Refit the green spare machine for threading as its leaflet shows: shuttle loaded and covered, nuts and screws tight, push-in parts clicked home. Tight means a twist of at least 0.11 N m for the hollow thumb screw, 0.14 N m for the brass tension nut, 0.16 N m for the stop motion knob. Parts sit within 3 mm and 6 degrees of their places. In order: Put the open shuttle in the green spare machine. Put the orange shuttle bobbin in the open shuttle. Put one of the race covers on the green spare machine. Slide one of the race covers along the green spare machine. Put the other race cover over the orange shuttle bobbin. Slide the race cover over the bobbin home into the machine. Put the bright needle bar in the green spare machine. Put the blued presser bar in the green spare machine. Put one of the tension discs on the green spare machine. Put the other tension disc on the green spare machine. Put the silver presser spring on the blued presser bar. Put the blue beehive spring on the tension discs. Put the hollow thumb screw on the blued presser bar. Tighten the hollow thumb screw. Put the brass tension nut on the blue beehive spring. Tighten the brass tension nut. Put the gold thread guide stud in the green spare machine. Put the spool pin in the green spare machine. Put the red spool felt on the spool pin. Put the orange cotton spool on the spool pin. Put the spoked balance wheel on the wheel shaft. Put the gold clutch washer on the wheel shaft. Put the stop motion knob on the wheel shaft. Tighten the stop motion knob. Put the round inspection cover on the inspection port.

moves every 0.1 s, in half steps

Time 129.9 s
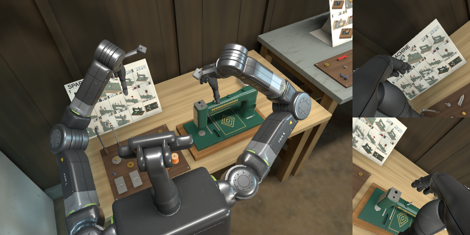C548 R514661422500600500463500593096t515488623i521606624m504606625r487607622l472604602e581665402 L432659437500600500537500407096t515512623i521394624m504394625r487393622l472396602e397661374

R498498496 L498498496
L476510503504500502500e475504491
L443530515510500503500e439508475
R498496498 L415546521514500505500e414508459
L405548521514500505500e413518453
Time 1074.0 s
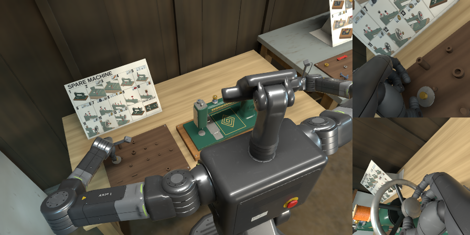C548 R582713479409500458461531586024t517520606i517574607m507545565r491541559l478541553e659672413 L403746416500600500537500407015t517474606i517431607m506457574r490460566l479461560e406671319

Rt488501500i512499500l501500502
Rt485503500i513495500m500500502r500500502
Rt489504500i510494500
Rt496506500i503494499m500500502l500500501
Rt503508499i498492498r500500501
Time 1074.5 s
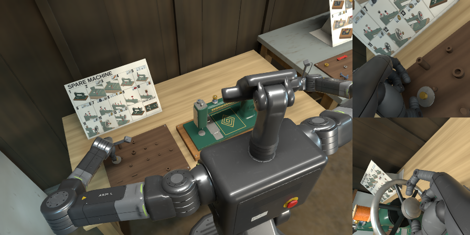C548 R582713479409500458461531586018t501524606i533569607m506545568r491541561l479541555e659672413 L403746416500600500537500407015t517474606i517431607m506457574r490460566l479461560e406671319

Rt505510499i495491498
Rt506506499
Rt506505499i495495499r500499501l500499501
Rt508504499i495496498
Rt508504498i494496498m500500501
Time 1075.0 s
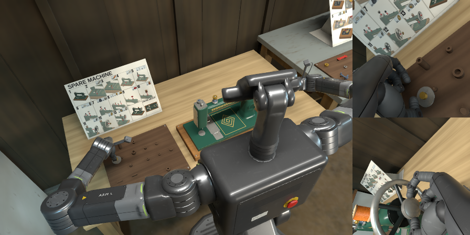C548 R583713479409500459461531586014t503527607i530566608m506545569r491540562l479540556e659672413 L404746416500600500537500407015t517474606i517431607m506457574r490460566l479461560e406671319

Rt509504497i493496497
Rt509504497i493495497
Rt509504497i493494497
Rt508504497i495493497
Rt506505497i496493497
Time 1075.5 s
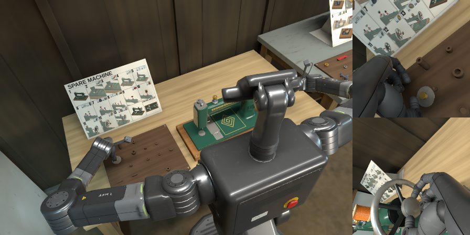C548 R582713479409500459461531586019t514524607i519571608m506545570r491540563l479540556e659672413 L403746416500600500537500407015t517474606i517431607m506457574r490460566l479461560e406671319

Rt502498499i497500499
R498498500t501496500i499504500
Rt500496500
Rt496497500i504503500
Rt490500500i510500500
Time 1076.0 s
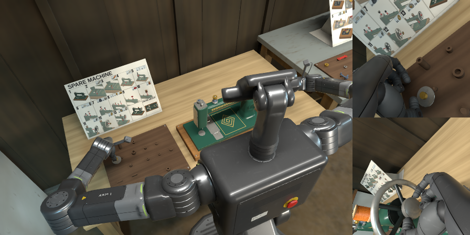C548 R582713479409500459461531586025t516520607i517574608m506545570r491540563l479540556e659672413 L403746416500600500537500407015t517474606i517431607m506457574r490460566l479461560e406671319

Rt486502500i514497500
Rt487504500i513495500
Rt493505499i506494499
Rt500508499i499492499
Rt505510499i495491498
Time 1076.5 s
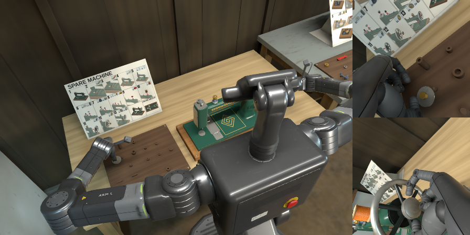C548 R582713479409500458461531586016t501525606i532568607m506545570r491540563l479540556e659672413 L403746416500600500537500407015t517474606i517431607m506457574r490460566l479461560e406671319

Rt506507499i495493498
Rt506505499
Rt507505499i496495498
Rt508504499i495496498
Rt509504498i494496498r500500501
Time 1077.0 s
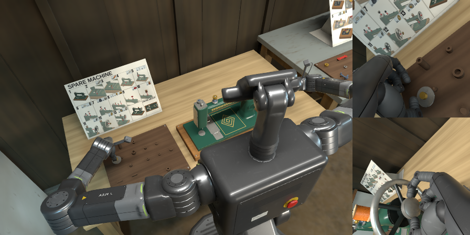C548 R582713479409500458461531586014t505527607i529567608m506545570r491540563l479540556e659672413 L404746416500600500537500407015t517474606i517431607m506457574r490460566l479461560e406671319

Rt510504498i493496498
Rt510504497i493495497
Rt509504497i494494497
Rt507505497i495493497
Rt503498499i496499500
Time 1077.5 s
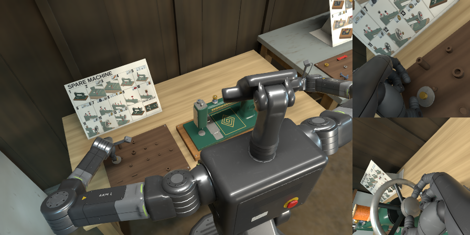C548 R582713479409500459461531586019t514524607i519571608m506545570r491540563l479540556e659672413 L404746416500600500537500407015t517474606i517431607m506457574r490460566l479461560e406671319

Rt502497499i498502500
Rt501496500i500504500
Rt498497500i502504500
Rt493499500i508501500
Rt487501500i512498500
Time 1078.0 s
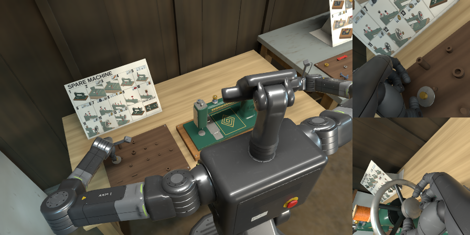C548 R582713479409500458461531586025t514520607i520575608m506545570r491540563l479540556e659672413 L403746416500600500537500407015t517474606i517431607m506457574r490460566l479461560e406671319

Rt486503500i514495500
Rt490505500i509494500
Rt497507499i502493499
Rt503509499i496491498
Rt506509498i495491497
